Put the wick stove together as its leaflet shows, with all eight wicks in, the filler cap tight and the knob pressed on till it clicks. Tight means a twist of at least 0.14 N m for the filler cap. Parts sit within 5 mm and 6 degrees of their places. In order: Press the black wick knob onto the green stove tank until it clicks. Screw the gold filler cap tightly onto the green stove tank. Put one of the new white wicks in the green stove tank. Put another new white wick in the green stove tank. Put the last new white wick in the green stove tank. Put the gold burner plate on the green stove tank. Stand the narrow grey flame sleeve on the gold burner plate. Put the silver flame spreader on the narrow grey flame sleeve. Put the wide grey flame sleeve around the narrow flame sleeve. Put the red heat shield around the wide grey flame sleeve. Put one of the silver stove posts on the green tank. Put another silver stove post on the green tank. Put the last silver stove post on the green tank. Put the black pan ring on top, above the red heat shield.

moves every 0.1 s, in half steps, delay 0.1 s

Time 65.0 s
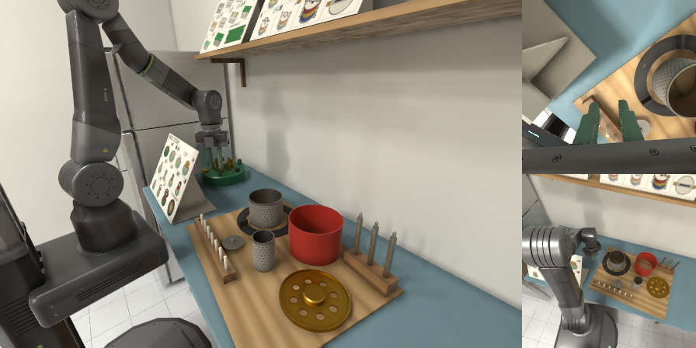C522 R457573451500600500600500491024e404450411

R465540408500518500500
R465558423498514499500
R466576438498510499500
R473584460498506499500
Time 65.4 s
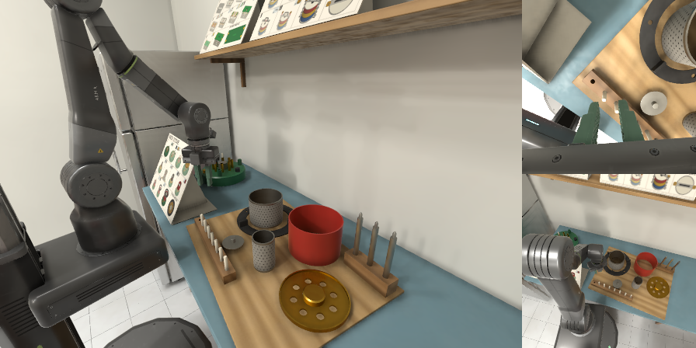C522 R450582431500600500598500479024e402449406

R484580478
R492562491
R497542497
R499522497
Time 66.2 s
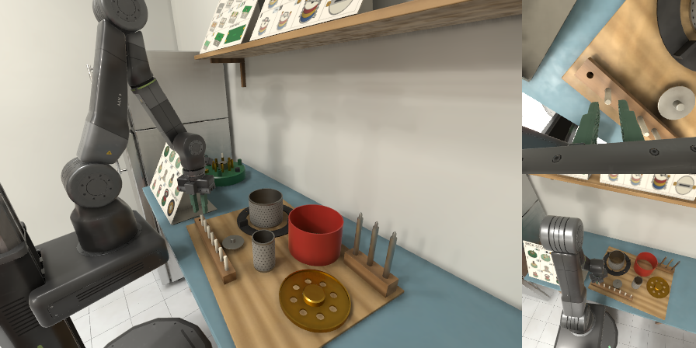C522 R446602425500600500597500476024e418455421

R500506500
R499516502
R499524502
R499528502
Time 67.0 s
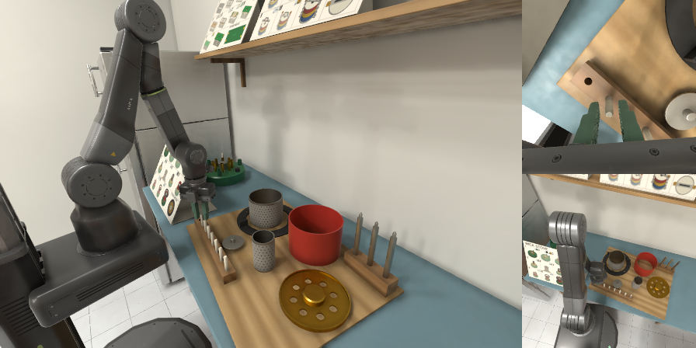C522 R446610425500600500597500475024e426461428

R498500499
hold
R499500497500500500484
hold
hold
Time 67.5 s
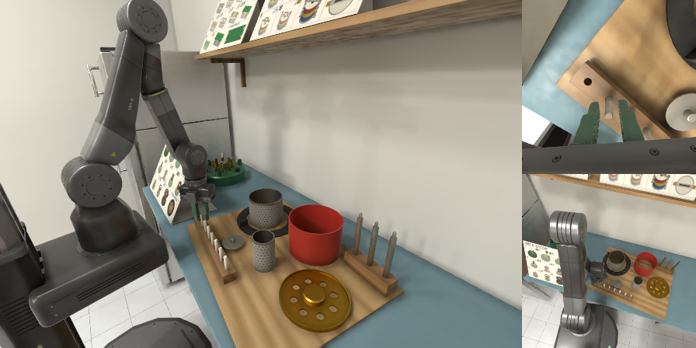C522 R446610425500600500597500476024e427461429

hold
hold
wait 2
R500488500500500500497
R500470500
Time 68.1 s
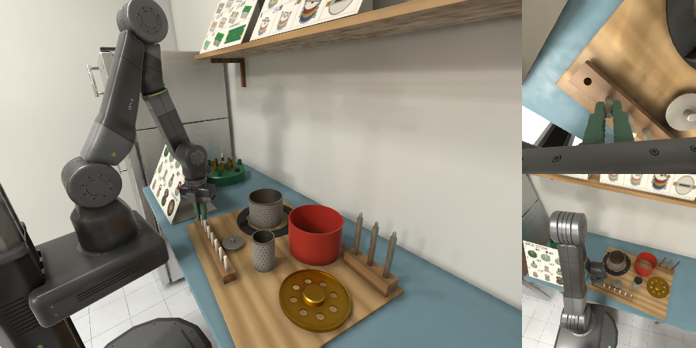C522 R446610425500600500597500476009e426460428

R498452499
R500440500
R504426508
R508412520
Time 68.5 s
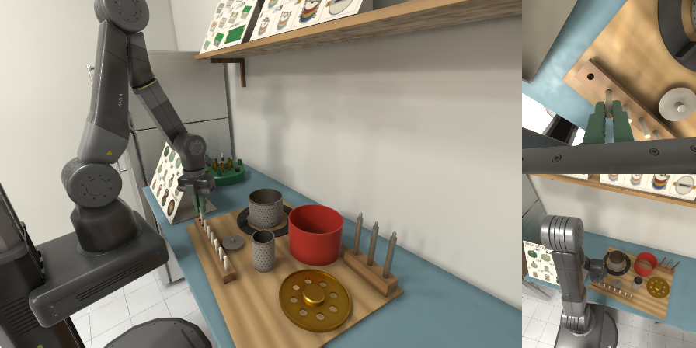C522 R446599426500600500597500476009e412452415

R515410537
R525416552
R530428569
R532442582
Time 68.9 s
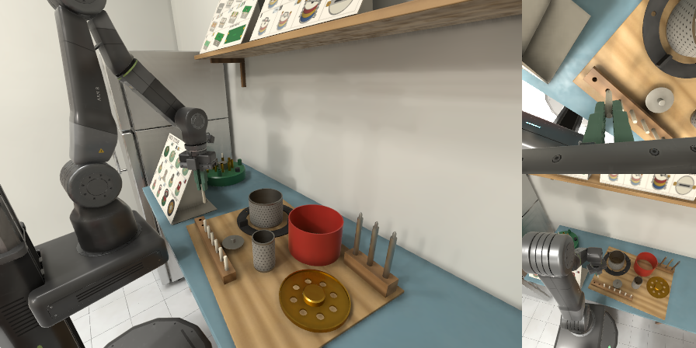C522 R450582433500600500597500476009e402449406

R528456592
R525466597
R519476601
R511484605
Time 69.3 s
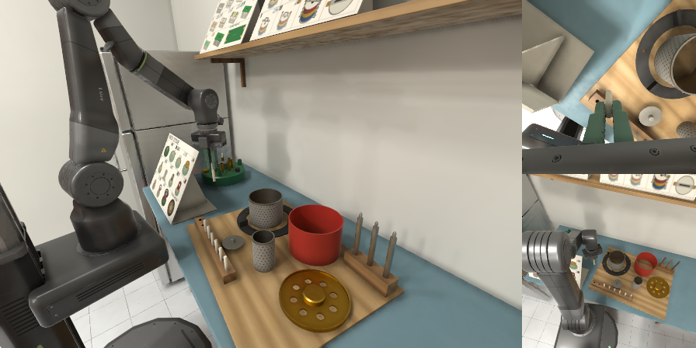C522 R457570455500600499597500476009e404450413

R505494605
R499500605
R496506606
R492508605
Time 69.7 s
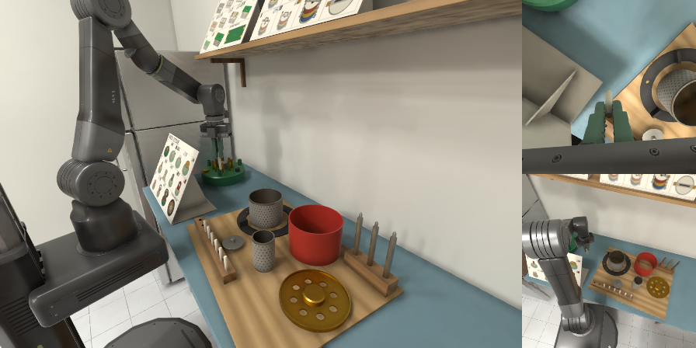C522 R457569479500600499597500476009e408455427

R493510603
R493510603
R495512604
R495512604
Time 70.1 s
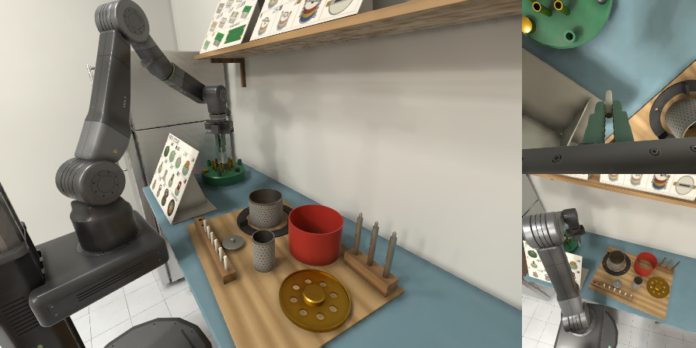C522 R456572502500600499597500476009e411463443

R497510602
R497510602
R495510604
R495512604
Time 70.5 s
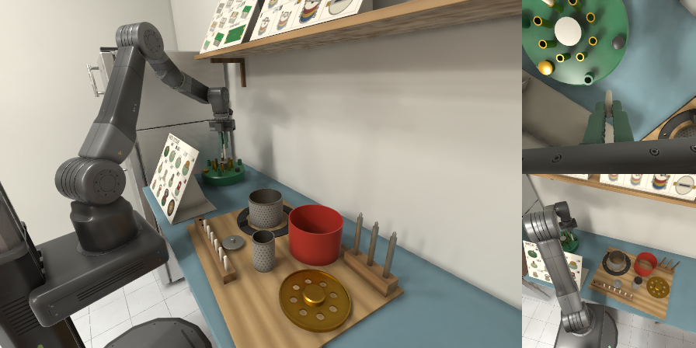C522 R455574525500600499597500476009e412474458

R496514602
R496516600
R495518591
R494522576
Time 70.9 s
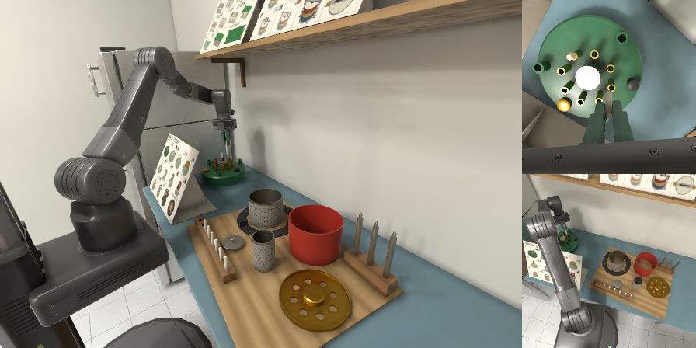C522 R454578548500600499597500476009e413489473

R495522553
R499518529
R501512511
hold
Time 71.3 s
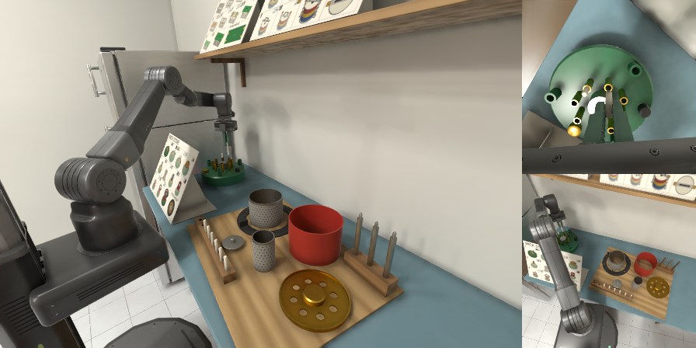C522 R454583559500600499597500476009e414498480

hold
hold
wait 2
R501496496
hold
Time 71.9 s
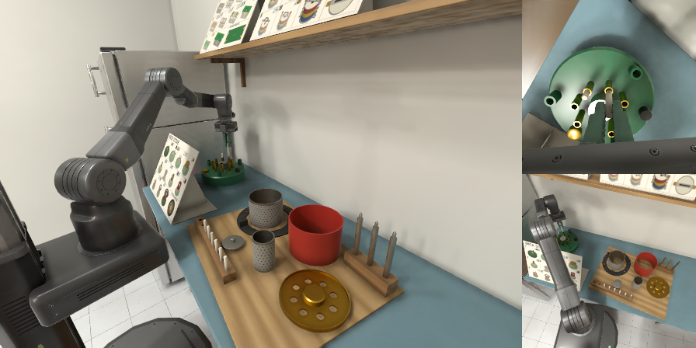C522 R454583559500600500597500476009e414498480

R499496496
hold
hold
R499508496
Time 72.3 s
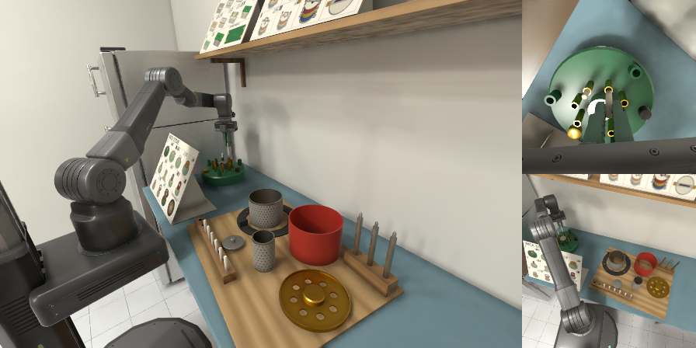C522 R454583559500600500597500476009e414498479

R499516496
R499518496
R499518496
R499524497503500499500
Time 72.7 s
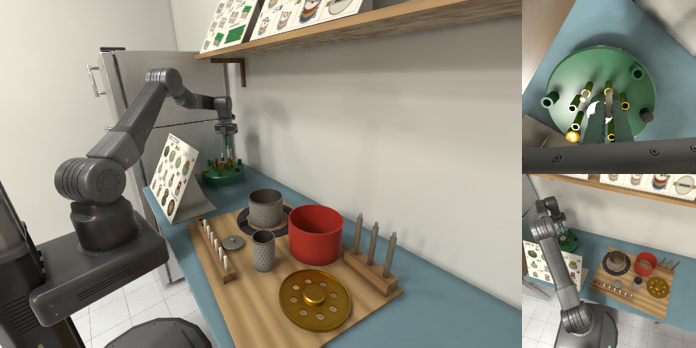C522 R453587559500600500597500476009e414499480

R501532498
R501538496500500500500
R501536496
R499526497
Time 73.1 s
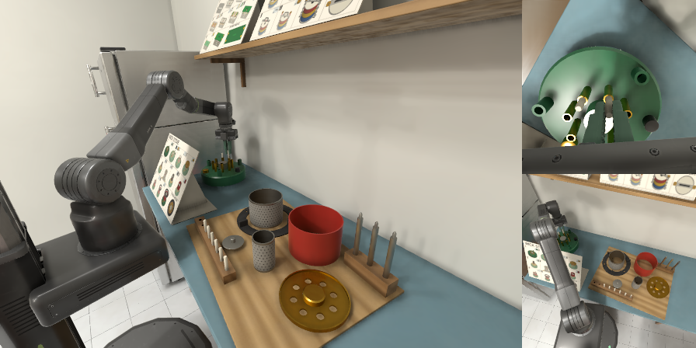C522 R453595559500600500597500476009e414501482

R499516497
R499508497
hold
R501498496
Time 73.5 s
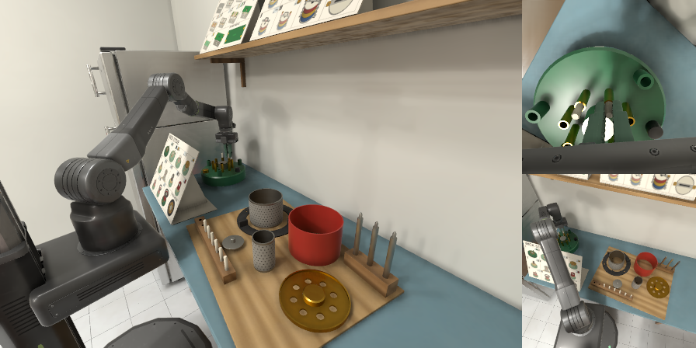C522 R453598559500600500597500476009e414503482

hold
R501498498500500500515
hold
hold
hold
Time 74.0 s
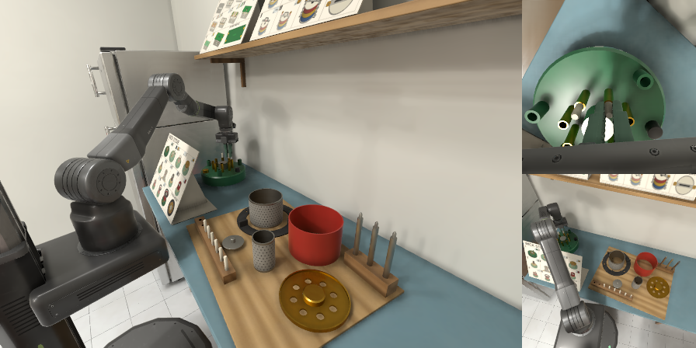C522 R453598559500600500597500476019e414503482

hold
hold
R499494496
R499480496
R499464496
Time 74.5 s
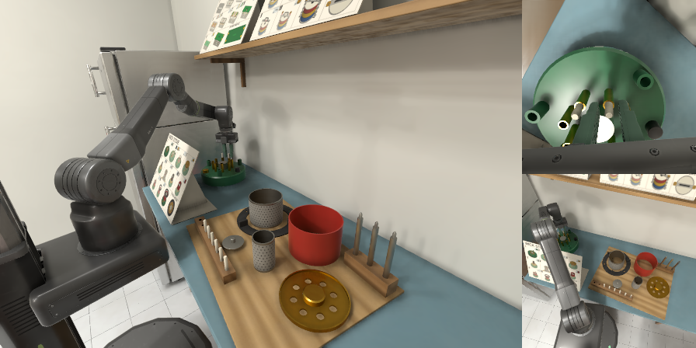C522 R453597558500600500597500476024e414502482

R503462486
R505470472
R509482442
R512490413
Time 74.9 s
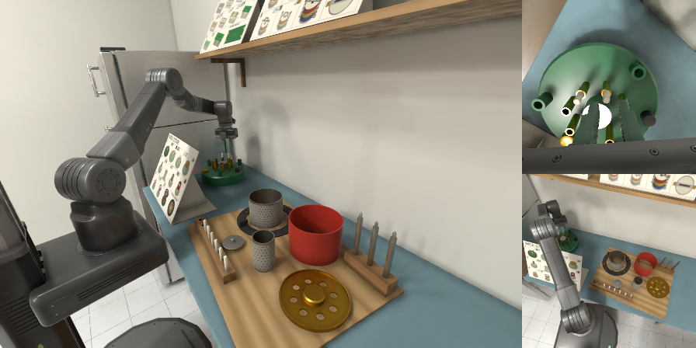C522 R454591556500600500597500476024e414497479

R516496396
R518502390
R516506387
R516506387
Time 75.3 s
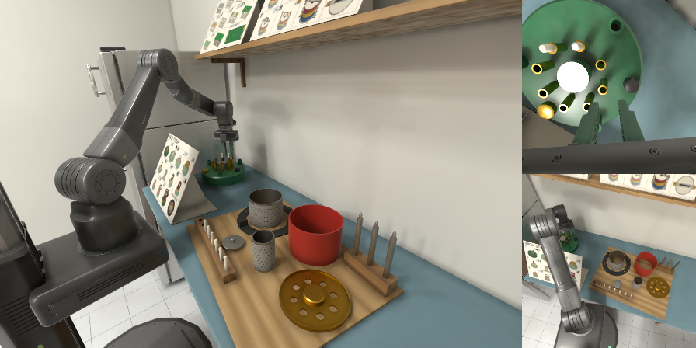C522 R458591532500600500597500476024e416480464

R516504387
R516504387
R516502387
R516500389
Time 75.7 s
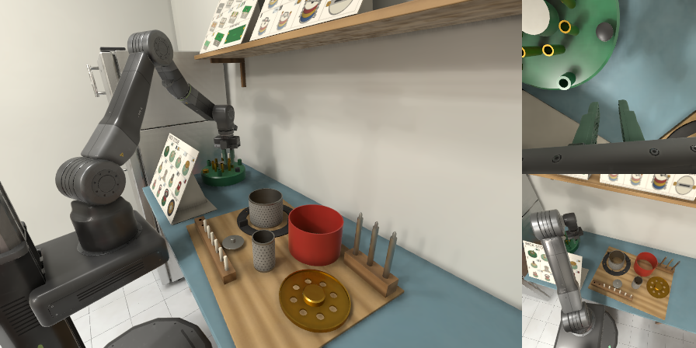C522 R461592508500600501597500476024e418470452

R516498389
R518500388
R520502389
R518506390
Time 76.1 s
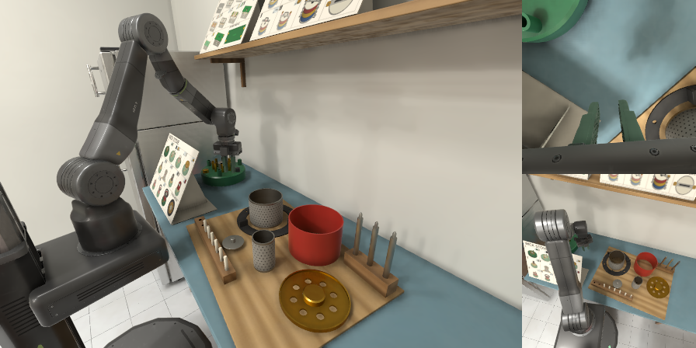C522 R465592483500600501597500476024e420464440

R509510389
R501510389
R489510389
R480510390
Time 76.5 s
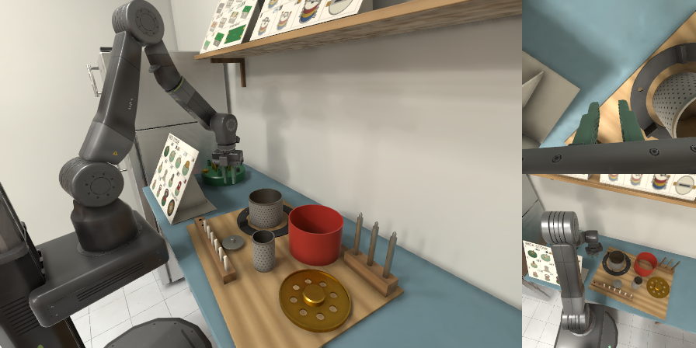C522 R467594459500600501597500476024e422460429

R470508393
R463508395
R458510398
R457512401
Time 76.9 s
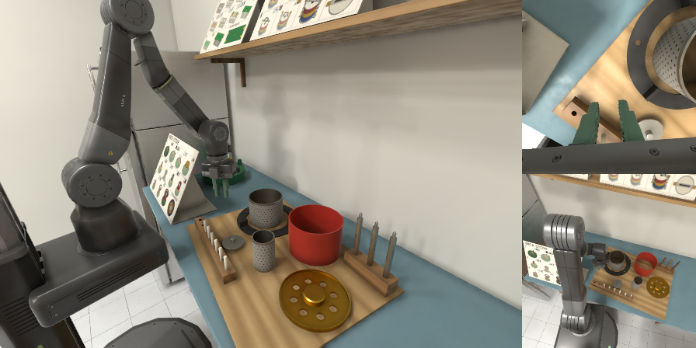C522 R460597436500600501597500476024e420456420

R460514413
R463516429
R474516451
R485516474
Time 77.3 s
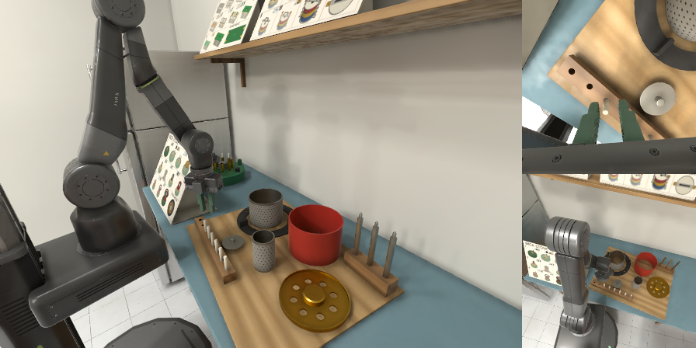C522 R452600418500600501597500476024e421455415

R493510489
hold
hold
hold
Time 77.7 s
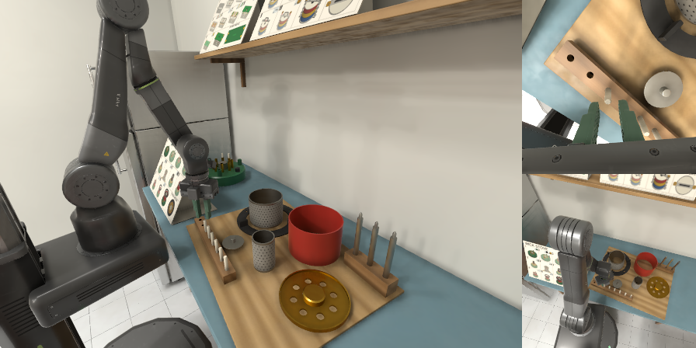C522 R451602416500600500597500476024e422455415

hold
hold
R499502502
hold
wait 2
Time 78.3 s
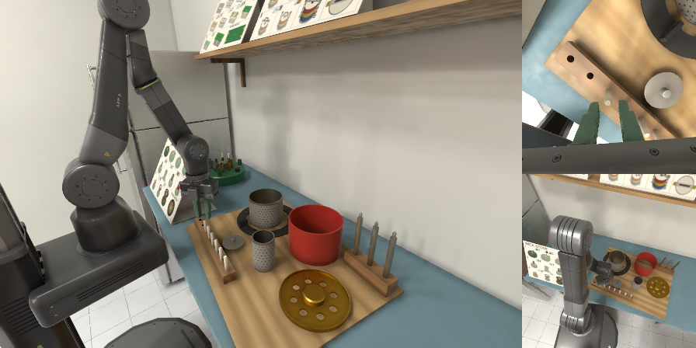C522 R451602416500600500597500476024e423456416

R497510501
R497522501
R499528502
R500528500
R498522499
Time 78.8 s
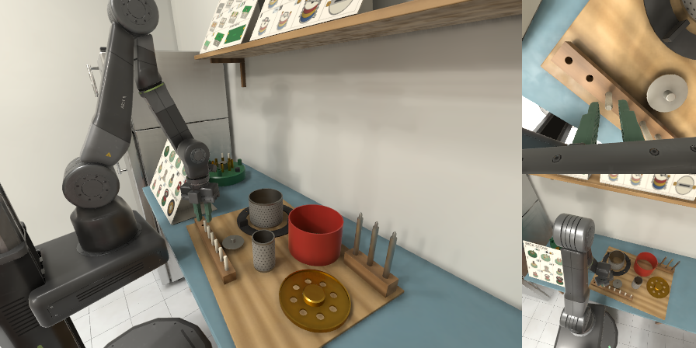C522 R451606417500600500597500476024e427458419

R498516499
R498510499
hold
hold
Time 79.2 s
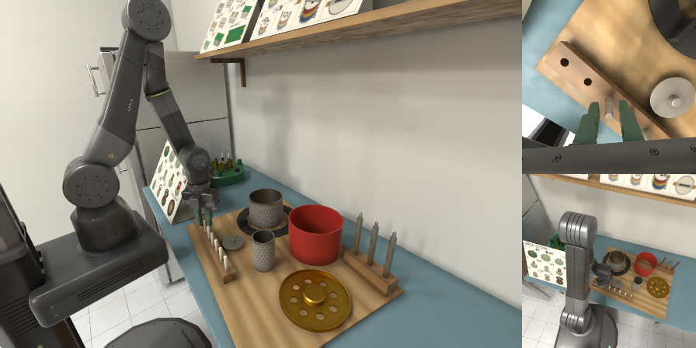C522 R451610417500600500597500476024e432461423

hold
R500498500500500500484
hold
hold
hold
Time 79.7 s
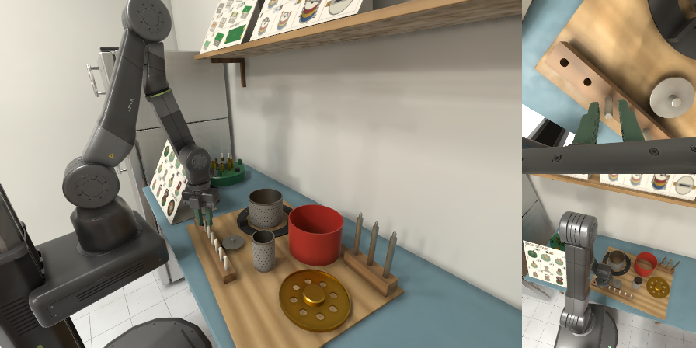C522 R451610417500600500597500476016e432461423

hold
hold
R498490499
R498472499500500500497
R498452499
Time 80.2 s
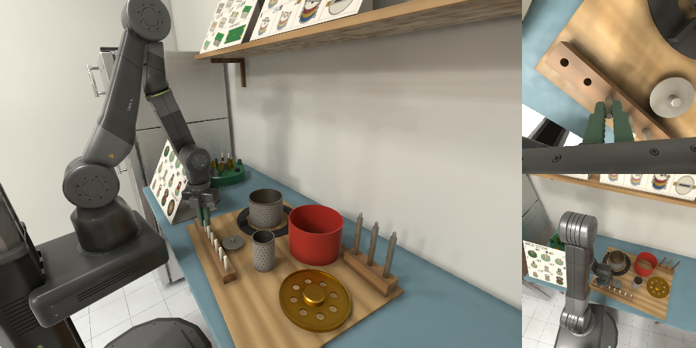C522 R451609417500600500597500476009e431461422

R499440502
R504428514
R511418535
R520416555
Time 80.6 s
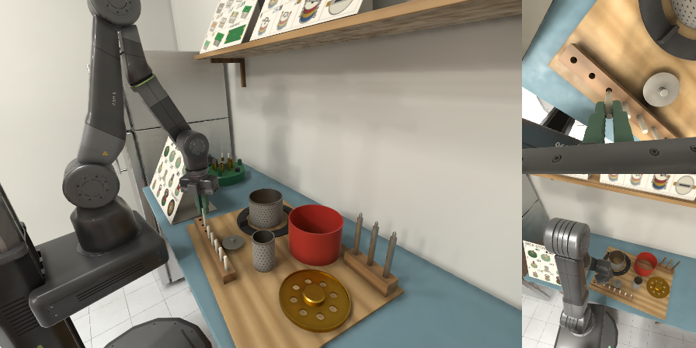C522 R452594419500600500597500476009e411451409

R523424571
R523436583
R522444592
R518454597
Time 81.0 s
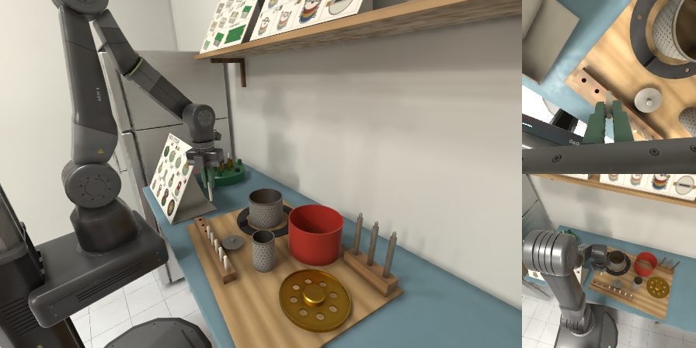C522 R457578435500600500597500476009e404449407

R511464601
R501474604
R491484604
R482496606
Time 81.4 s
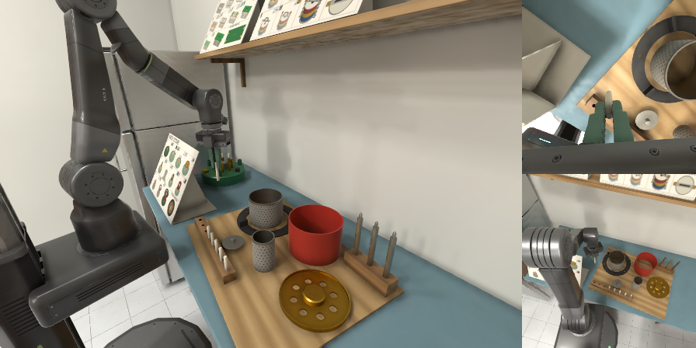C522 R458571458500600499597500476009e405451415

R473504605
R470512604
R468518601
R470520602
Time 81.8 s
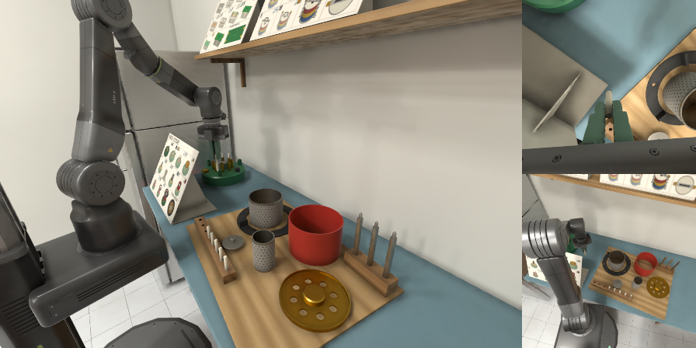C522 R452572481500600499597500476009e406455429

R473520601
R475520601
R476518604
R476514604
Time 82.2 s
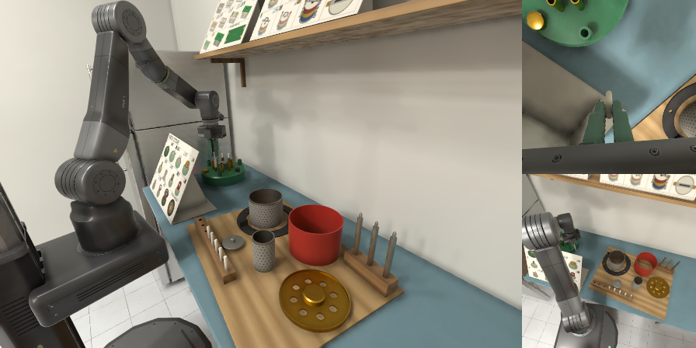C522 R447577504500600499597500476009e407463444

R479510602
R479506602
R478504604
R478504604
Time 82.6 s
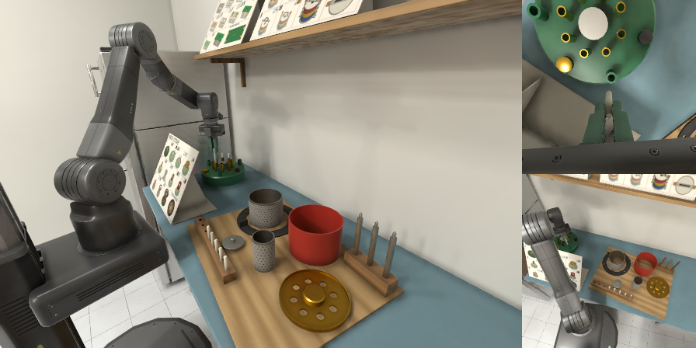C522 R442579527500600499597500476009e406473459

R480504603
R481506595
R484508581
R489510559
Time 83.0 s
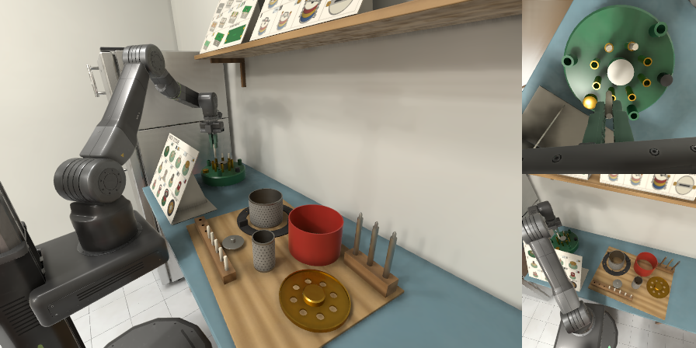C522 R438580547500600499597500476009e405483470

R492512535
R495510515
R499504504
hold
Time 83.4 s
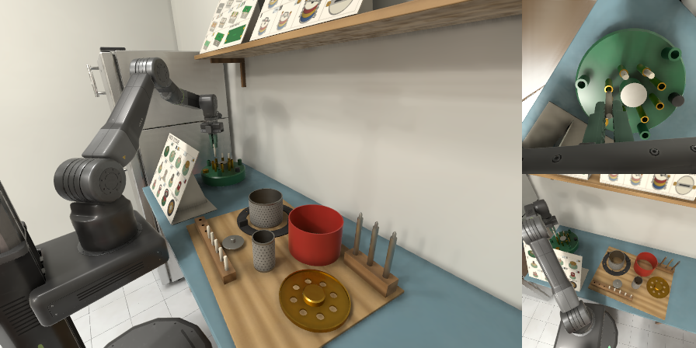C522 R436583557500600499597500476009e404490476

R501498498
hold
R501502498
R501510496
R501518496
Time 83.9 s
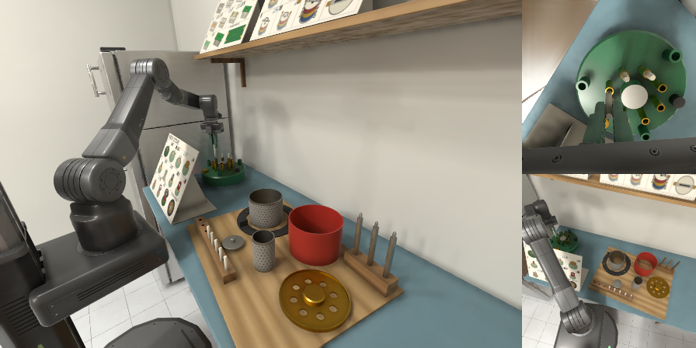C522 R436584557500600500597500476009e404491477

R501518496
R501522498
R501530498
R501536498
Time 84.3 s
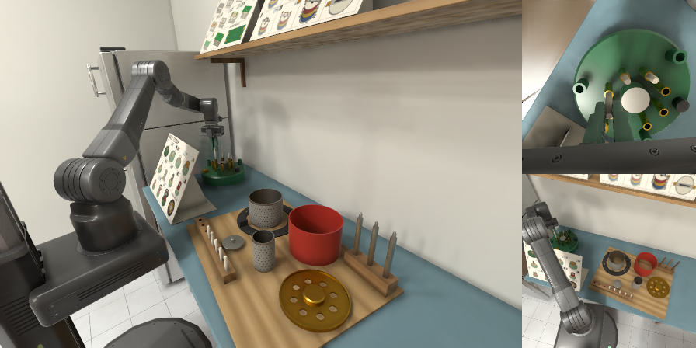C522 R436589557500600500597500476009e405493479

R501536498
R501532498
R501522498
R501512498
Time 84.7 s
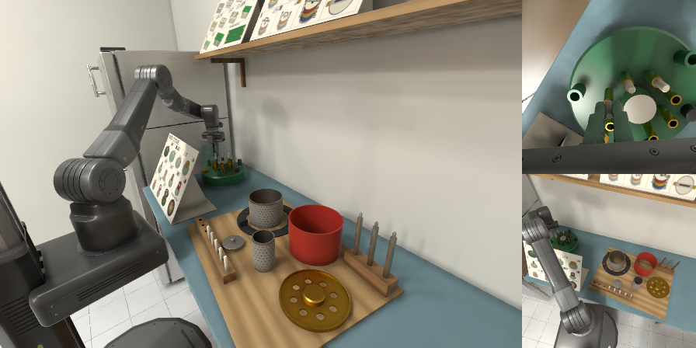C522 R436597557500600500597500476009e405496480

hold
hold
R501498498
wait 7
R501498498500500500515
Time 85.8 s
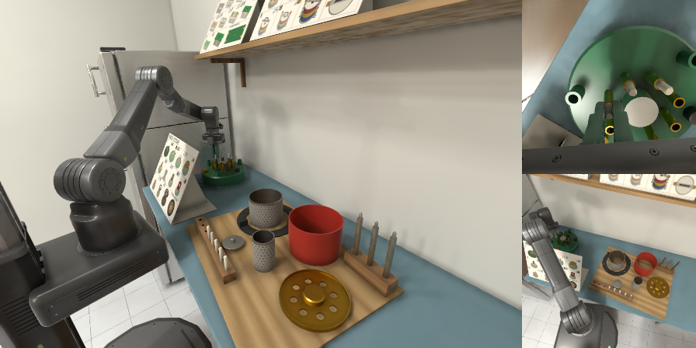C522 R436598557500600499597500476009e405496481

hold
hold
hold
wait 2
R499494496
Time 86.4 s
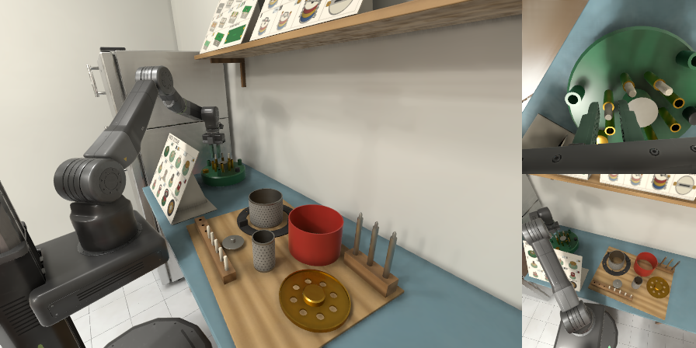C522 R436598557500600500597500476024e405496481

R499480497
R499466496
R504464487503500499500
R512470470
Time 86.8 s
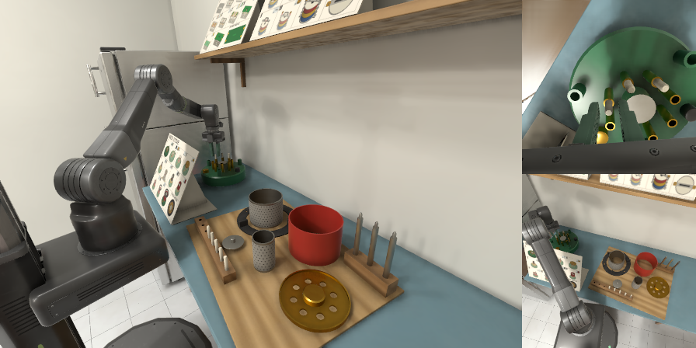C522 R436594557500600500597500476024e405495479

R523480442
R534488418
R539496401
R540502398
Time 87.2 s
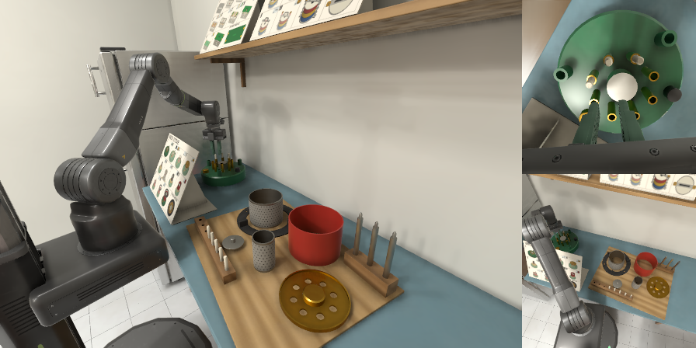C522 R442590543500600501597500476024e408482469

R541504396
R541504396
R541502396
R539502395
